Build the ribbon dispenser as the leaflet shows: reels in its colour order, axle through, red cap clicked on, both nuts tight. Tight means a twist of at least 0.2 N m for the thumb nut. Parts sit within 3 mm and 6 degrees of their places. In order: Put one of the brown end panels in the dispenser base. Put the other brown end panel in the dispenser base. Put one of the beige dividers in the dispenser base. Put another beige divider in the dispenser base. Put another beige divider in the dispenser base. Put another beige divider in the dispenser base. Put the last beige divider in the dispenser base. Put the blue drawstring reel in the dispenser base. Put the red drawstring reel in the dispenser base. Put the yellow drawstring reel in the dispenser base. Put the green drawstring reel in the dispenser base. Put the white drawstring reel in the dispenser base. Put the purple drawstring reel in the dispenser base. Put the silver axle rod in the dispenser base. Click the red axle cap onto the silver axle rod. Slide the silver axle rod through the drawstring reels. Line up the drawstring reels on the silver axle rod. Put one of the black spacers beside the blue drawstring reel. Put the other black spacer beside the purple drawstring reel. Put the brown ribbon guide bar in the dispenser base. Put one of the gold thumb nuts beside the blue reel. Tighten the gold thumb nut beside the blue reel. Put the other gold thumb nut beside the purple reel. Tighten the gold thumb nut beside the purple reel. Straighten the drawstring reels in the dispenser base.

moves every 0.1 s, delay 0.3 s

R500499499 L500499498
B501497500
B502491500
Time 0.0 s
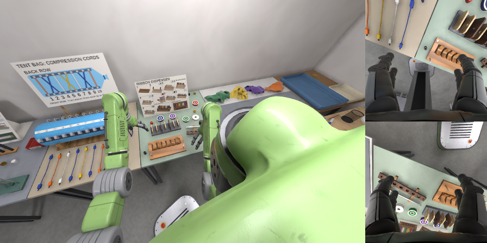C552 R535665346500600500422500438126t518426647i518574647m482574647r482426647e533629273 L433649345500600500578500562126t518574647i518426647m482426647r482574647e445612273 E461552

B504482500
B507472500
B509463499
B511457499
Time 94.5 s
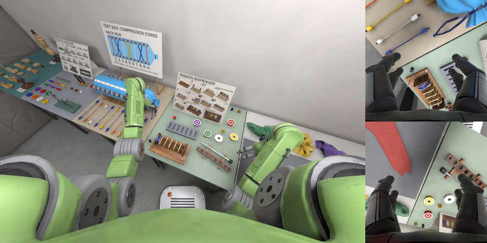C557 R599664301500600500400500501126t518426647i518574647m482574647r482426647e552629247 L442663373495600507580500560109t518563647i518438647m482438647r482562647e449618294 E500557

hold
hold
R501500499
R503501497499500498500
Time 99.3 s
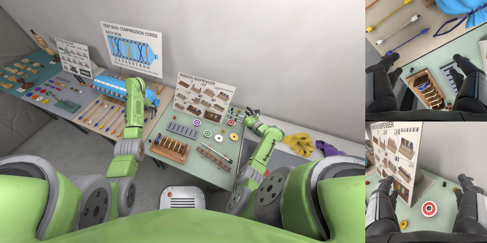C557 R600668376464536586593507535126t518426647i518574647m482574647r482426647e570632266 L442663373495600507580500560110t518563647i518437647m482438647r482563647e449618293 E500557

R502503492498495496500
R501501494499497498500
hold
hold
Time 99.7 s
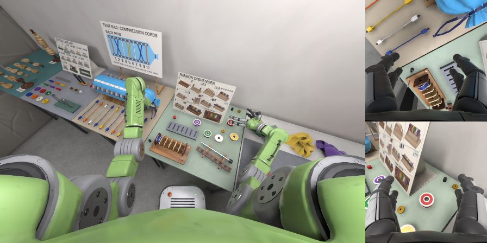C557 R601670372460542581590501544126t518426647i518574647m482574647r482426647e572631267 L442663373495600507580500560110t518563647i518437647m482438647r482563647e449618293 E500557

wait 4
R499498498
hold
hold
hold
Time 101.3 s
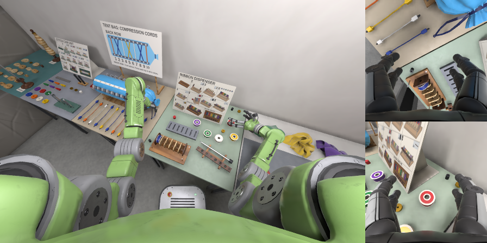C557 R599678374459542581589500545115t518434647i518565647m482565647r482435647e574632269 L442663373495600507580500560110t518563647i518437647m482438647r482563647e449618293 E500557

R497519504t500506500i500489500m500489500r500511500
R498519501t500506500i500489500m500489500r500511500
R499519500t500506500i500496500m500496500r500504500
R499517499t500507500i500496500m500496500r500504500
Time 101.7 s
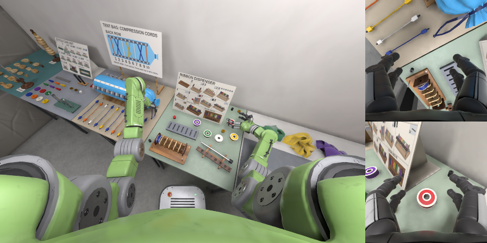C557 R598687377459542581589500545092t518445647i518552647m482552647r482448647e576632273 L442663373495600507580500560110t518563647i518437647m482438647r482563647e449618293 E500557

R499512499t500499501i500496500m500496500r500504500
R500507499t500509500i500479498m500479498r500521498
R500503499t500502500i500499500m500499500r500501500
Rt500505500i500498500m500498500r500502500
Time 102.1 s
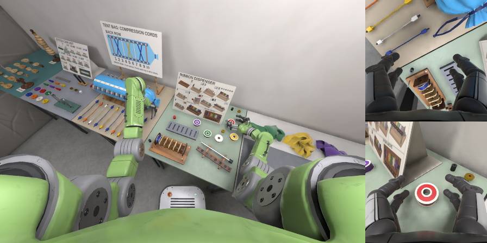C557 R598695378459542581589500545079t518451647i518546647m482546647r482454647e578632276 L442663373495600507580500560110t518563647i518437647m482438647r482563647e449618293 E500557

Rt500500499i500510500m500510500r500490500
hold
Rt500502500i500503500m500503500r500497500
R499501499t500501500
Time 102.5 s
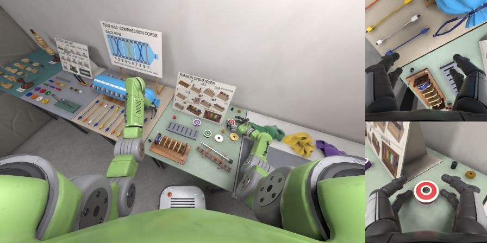C557 R598696378459542581589500545069t518455647i518540647m482540647r482460647e578632276 L442663373495600507580500560110t518563647i518437647m482438647r482563647e449618293 E500557

R499502499t500503500i500498500m500498500r500502500
R499502499t500504500i500493500m500493500r500507500
R499502499t500501500i500498500m500498500r500502500
hold
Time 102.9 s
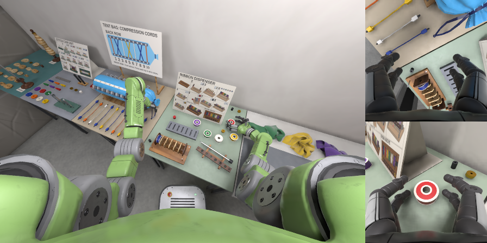C557 R598697378459542581589500545071t518457646i518544647m482544647r482456647e578632276 L442663373495600507580500560110t518563647i518437647m482438647r482563647e449618293 E500557

Rt500499500
R500499499
Rt500501500i500499500m500499500r500501500
Rt500508500i500489499m500489499r500511499
Rt500502500i500498500m500498500r500502500
Rt500506499i500491499m500491499r500509499
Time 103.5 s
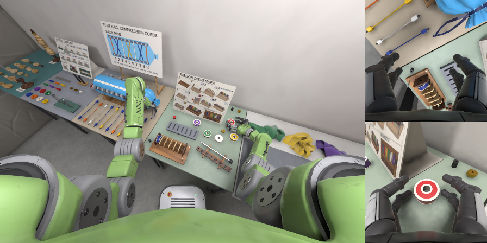C557 R598697378459542581589500545067t518458646i518541647m482541647r482459647e579632277 L442663373495600507580500560110t518563647i518437647m482438647r482563647e449618293 E500557

Rt500514497i500481496m500481496r500519496
Rt500524495i500468491m500468491r500532491
Rt500522494i500471490m500467489r500533489
Rt500491503i500514504m500500501r500500501
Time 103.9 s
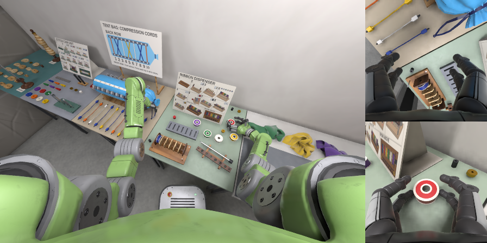C557 R598698378459542581589500545048t518467646i518531646m482534646r482466646e579632277 L442663373495600507580500560110t518563647i518437647m482438647r482563647e449618293 E500557

Ri500524507
hold
hold
hold
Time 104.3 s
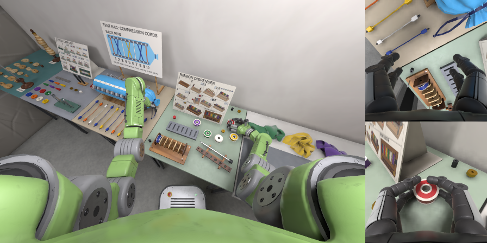C557 R598698378459542581589500545023t518477644i518516643m482534646r482466647e579632277 L442663373495600507580500560110t518563647i518437647m482438647r482563647e449618293 E500557

Rm500498500r500502500
hold
Rm500497499r500503499
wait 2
R499496499m500497500r500503500
R499492498m500496500
R498487497r500504500
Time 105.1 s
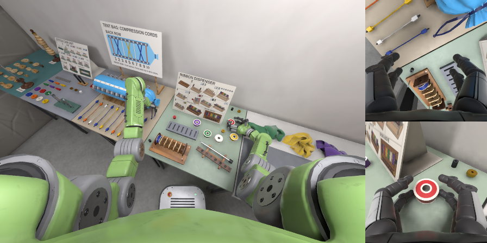C557 R598697378459542581589500545051t518467647i518533646m482535647r482465647e579632277 L442663373495600507580500560110t518563647i518437647m482438647r482563647e449618293 E500557

R498483494
R496478486
R494474478m500496499
R492472473m500495499r500505499
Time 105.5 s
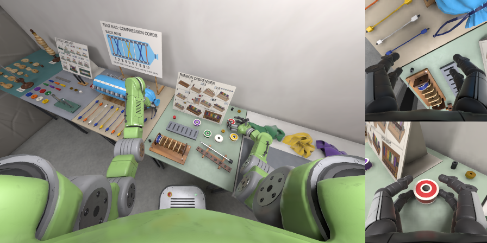C557 R597694377459543581589500545051t518466647i518533646m482535647r482465647e576633273 L442663373495600507580500560110t518563647i518437647m482438647r482563647e449618293 E500557

R491471471501499500500
R489474474501497499500
R487479479502494497500
R484487486503491493500r500505499
